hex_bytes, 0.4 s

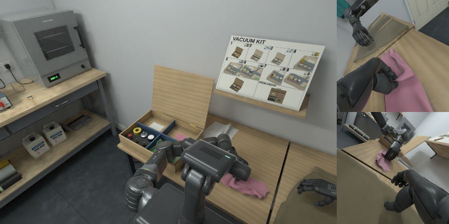R 586 850 434, -24 95 20, -72 -31 62, 58, tips 15 10 124, 21 83 125, 4 83 125, -13 84 121, -28 86 109. L 313 886 566, 0 100 -1, -80 1 60, 1, tips 14 -34 124, 20 -50 125, 4 -50 125, -12 -47 121, -28 -49 109. Base. Camera 903, -3 60 80, 100 6 0

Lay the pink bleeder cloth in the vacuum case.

7FA7FF8048008008006498008008008008008008008008008008008008008008007FC81B7A07E07F9802FFF8077D37EC7FE8197F87FE80C7FD800800800800800800800800800
